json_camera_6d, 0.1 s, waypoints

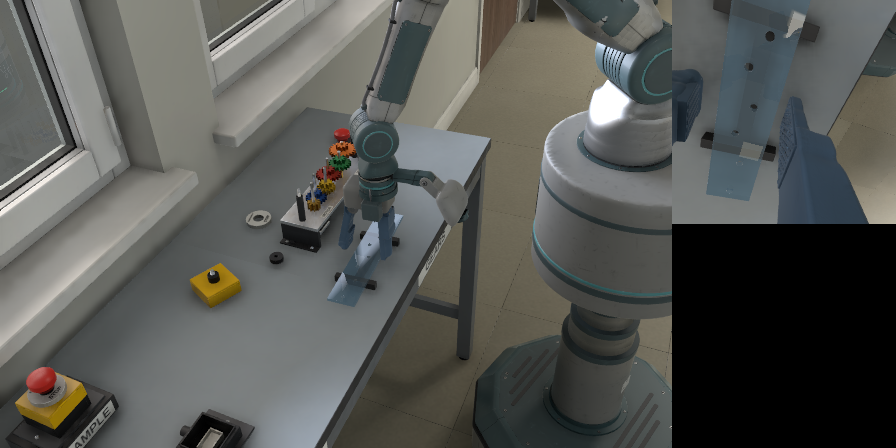R 87 48 1265, 10 80 60, 91 16 -37, 65. Base. Camera 858, -8 -79 -61
{"arm": {"position": [0.087, 0.048, 1.265], "rotation": [0.392, -0.584, 0.710, 0.914, 0.161, -0.372], "gripper": 0.065}, "base": [0.000, 0.000, 0.000]}

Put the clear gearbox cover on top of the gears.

{"arm": {"position": [0.087, 0.052, 1.270], "rotation": [0.392, -0.584, 0.711, 0.914, 0.161, -0.372], "gripper": 0.065}, "base": [0.001, 0.001, 0.000]}
